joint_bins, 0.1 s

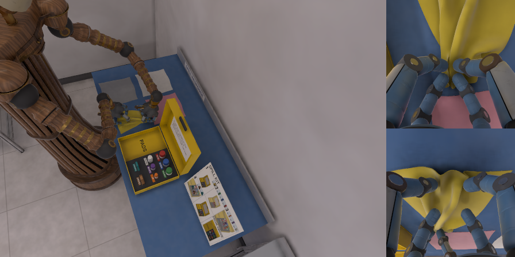R joints 21 54 -126 118 23 -83 49, 368 81 850, 29 11 -95, 37 90 22, 63, tips 0 -42 178, 41 0 178, 0 41 178, -40 0 178. L joints 42 50 -100 90 67 -88 26, 541 100 845, -29 -9 -95, -85 47 22, 17, tips 0 19 177, 19 0 177, 0 -18 177, -18 0 177. Torso joints 513. Base. Camera 793 -830 2392, 6 50 -86, 99 7 11

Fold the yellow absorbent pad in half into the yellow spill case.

128 128 128 128 128 128 128 78 128 128 128 127 128 128 128 128 128 129 128 128 128 128 128 128 128 128 128 22 128 128 128 128 128 128 128 128 128 128 128 128 128 128 128 128
